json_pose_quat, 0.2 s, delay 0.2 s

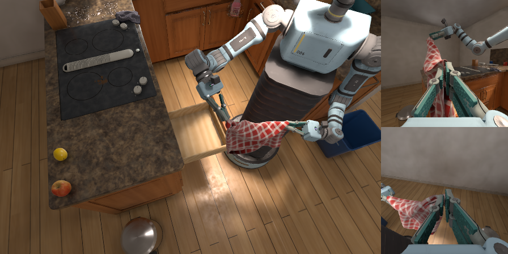R 533 -215 1302, 48 77 -42, 85 -53 0, 3. L 365 36 1146, 33 -92 20, -94 -34 0, 3. Camera 923 -159 1970, -39 -20 -90, -45 89 0
{"right": {"position": [0.533, -0.215, 1.302], "rotation": [0.261, -0.736, -0.409, -0.472], "gripper": 0.003}, "left": {"position": [0.365, 0.036, 1.146], "rotation": [0.446, 0.519, -0.362, 0.633], "gripper": 0.003}}

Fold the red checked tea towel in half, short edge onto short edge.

{"right": {"position": [0.532, -0.217, 1.299], "rotation": [0.261, -0.738, -0.410, -0.468], "gripper": 0.006}, "left": {"position": [0.365, 0.035, 1.146], "rotation": [0.440, 0.525, -0.370, 0.628], "gripper": 0.000}}
